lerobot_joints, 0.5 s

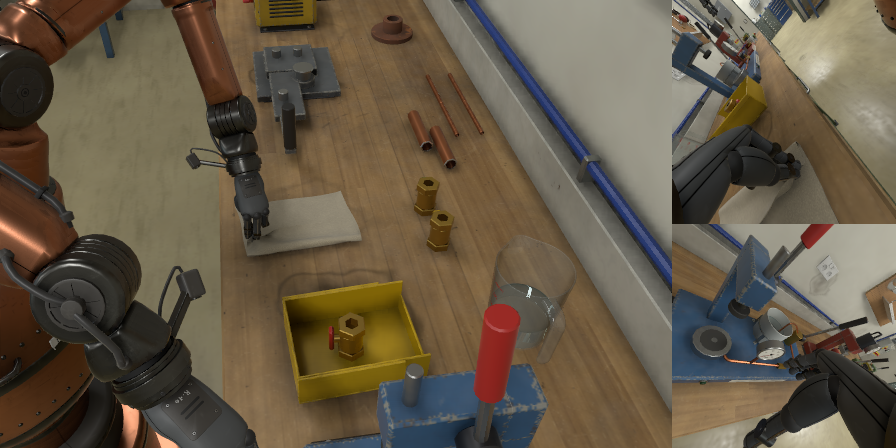R joints -34 51 -21 84 -38 23 50, 613 3 277, 0 0 -100, 100 0 0, 81, tips 13 -10 103, 18 89 104, 3 90 105, -11 90 102. L joints 98 49 32 118 32 14 -144, 233 421 26, 0 -1 -100, -86 51 0, 0, tips 12 -35 106, 20 -38 104, 7 -43 107, -8 -36 47. Torso joints 265. Camera 844 -148 827, -43 59 -69, 80 59 1
{"right_j1.pos": -33.6, "right_j2.pos": 50.6, "right_j3.pos": -20.8, "right_j4.pos": 83.8, "right_j5.pos": -38.0, "right_j6.pos": 23.0, "right_j7.pos": 49.6, "right_grip.pos": 100, "right_thumb_x.pos": 12.5, "right_thumb_y.pos": -10.3, "right_thumb_z.pos": 103.3, "right_index_x.pos": 17.8, "right_index_y.pos": 89.0, "right_index_z.pos": 104.3, "right_middle_x.pos": 3.3, "right_middle_y.pos": 89.6, "right_middle_z.pos": 105.3, "right_ring_x.pos": -10.6, "right_ring_y.pos": 89.9, "right_ring_z.pos": 102.2, "left_j1.pos": 98.1, "left_j2.pos": 49.0, "left_j3.pos": 32.0, "left_j4.pos": 118.0, "left_j5.pos": 31.7, "left_j6.pos": 13.5, "left_j7.pos": -143.9, "left_grip.pos": 0, "left_thumb_x.pos": 12.4, "left_thumb_y.pos": -34.9, "left_thumb_z.pos": 105.5, "left_index_x.pos": 19.6, "left_index_y.pos": -38.3, "left_index_z.pos": 104.3, "left_middle_x.pos": 6.6, "left_middle_y.pos": -43.0, "left_middle_z.pos": 106.7, "left_ring_x.pos": -8.5, "left_ring_y.pos": -36.3, "left_ring_z.pos": 46.5, "t1.pos": 265.5}

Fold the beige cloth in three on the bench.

{"right_j1.pos": -33.6, "right_j2.pos": 50.6, "right_j3.pos": -20.8, "right_j4.pos": 83.8, "right_j5.pos": -38.0, "right_j6.pos": 23.0, "right_j7.pos": 49.6, "right_grip.pos": 100, "right_thumb_x.pos": 12.5, "right_thumb_y.pos": -10.3, "right_thumb_z.pos": 103.3, "right_index_x.pos": 17.8, "right_index_y.pos": 89.0, "right_index_z.pos": 104.3, "right_middle_x.pos": 3.3, "right_middle_y.pos": 89.6, "right_middle_z.pos": 105.3, "right_ring_x.pos": -10.6, "right_ring_y.pos": 89.9, "right_ring_z.pos": 102.2, "left_j1.pos": 98.8, "left_j2.pos": 49.1, "left_j3.pos": 31.4, "left_j4.pos": 117.2, "left_j5.pos": 31.0, "left_j6.pos": 14.7, "left_j7.pos": -144.2, "left_grip.pos": 26, "left_thumb_x.pos": 12.3, "left_thumb_y.pos": -21.2, "left_thumb_z.pos": 104.5, "left_index_x.pos": 20.5, "left_index_y.pos": -54.0, "left_index_z.pos": 105.5, "left_middle_x.pos": 5.4, "left_middle_y.pos": -57.4, "left_middle_z.pos": 105.3, "left_ring_x.pos": -8.4, "left_ring_y.pos": -33.6, "left_ring_z.pos": 54.3, "t1.pos": 265.5}
